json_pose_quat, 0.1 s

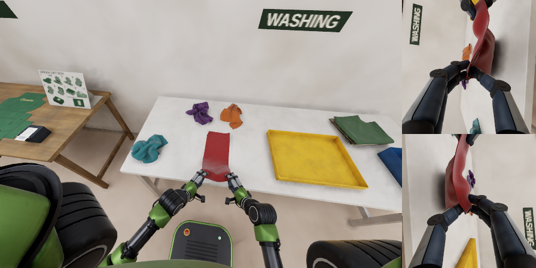R 389 -94 160, 85 47 -23, 26 0 97, 0, tips 0 -8 146, 12 4 147, -12 7 148. L 380 33 168, 85 -47 -23, -25 1 -97, 0, tips 0 9 147, 12 -6 148, -12 -7 148. Base. Head 8 52. Camera 104 11 861, 61 9 -79, 14 -99 0
{"right": {"position": [0.389, -0.094, 0.160], "rotation": [0.282, 0.437, 0.650, 0.554], "gripper": 0.000, "thumb": [0.000, -0.008, 0.146], "index": [0.012, 0.004, 0.147], "middle": [-0.012, 0.007, 0.148]}, "left": {"position": [0.380, 0.033, 0.168], "rotation": [0.284, -0.437, 0.650, -0.553], "gripper": 0.000, "thumb": [0.000, 0.009, 0.147], "index": [0.012, -0.006, 0.148], "middle": [-0.012, -0.007, 0.148]}, "base": [0.000, 0.000, 0.000], "head": [0.140, 0.907]}

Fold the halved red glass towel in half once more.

{"right": {"position": [0.391, -0.093, 0.188], "rotation": [0.303, 0.419, 0.640, 0.569], "thumb": [0.000, 0.008, 0.139], "index": [0.012, -0.007, 0.142], "middle": [-0.012, -0.006, 0.142]}, "left": {"position": [0.383, 0.033, 0.197], "rotation": [0.305, -0.418, 0.640, -0.567], "thumb": [0.000, -0.008, 0.138], "index": [0.012, 0.008, 0.141], "middle": [-0.012, 0.006, 0.142]}}
